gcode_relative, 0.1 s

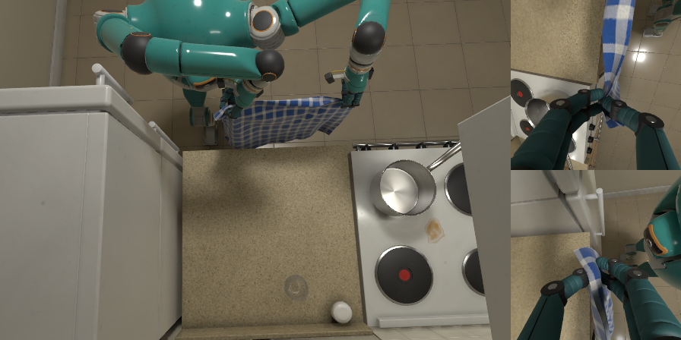R 321 107 248, 10 -51 -86, -99 -3 -10, 0, tips 0 -8 147, 12 8 148, -12 6 148. L 317 457 246, 28 1 -96, -96 -5 -28, 0, tips 0 16 142, 12 3 144, -12 3 144. Camera 684 184 1152, -19 0 -98, 4 100 -1

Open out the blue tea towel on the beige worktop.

T1 G91 G1 X1.2 Y-2.1 Z-7.3 A-1.9 B1.0 C-0.7 S0.0
T2 G91 G1 X0.5 Y-2.5 Z-8.0 A-0.2 B1.1 C0.2 S0.0
